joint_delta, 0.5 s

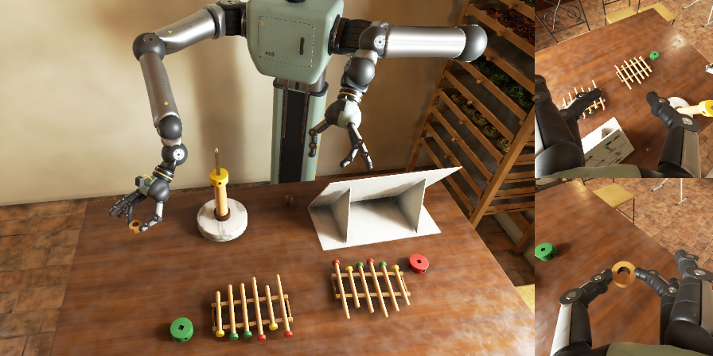R joints 91 26 -121 77 -32 -41 -131, 801 -211 151, 80 -15 -58, -14 -99 8, 26, tips 0 -23 144, 23 77 145, 0 21 146, -23 77 145. L joints 129 65 -109 127 -67 -17 -125, 592 279 403, 74 -7 -67, -9 -100 0, 66, tips 0 43 145, 23 -103 129, 0 -41 147, -23 -102 129. Torso joints 731. Base. Camera 1368 397 1036, -69 -25 -68, -36 93 2

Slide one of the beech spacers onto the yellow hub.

R621558564674368524525485t500527488i500500500m500461477r500500500 L500500500499500500500501t500501500i500500500m500500500r500500500 B500500500
